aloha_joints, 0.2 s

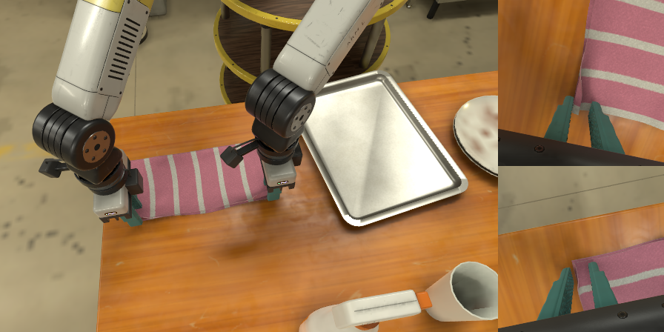R joints 21 59 -20 67 12 52 50, 649 -498 25, 0 0 -100, -100 -4 0, 24. L joints -24 70 19 64 -31 57 -37, 636 -223 24, -1 0 -100, -100 -4 1, 24. Camera 945 -308 654, -50 6 -86, 15 99 -1
[-0.416, 1.221, 0.337, 1.112, -0.546, 0.991, -0.641, 0.22, 0.364, 1.024, -0.355, 1.165, 0.209, 0.903, 0.866, 0.22]

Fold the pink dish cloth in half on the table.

[-0.421, 1.225, 0.332, 1.102, -0.549, 0.996, -0.641, 0.38, 0.363, 1.031, -0.355, 1.151, 0.210, 0.912, 0.869, 0.38]
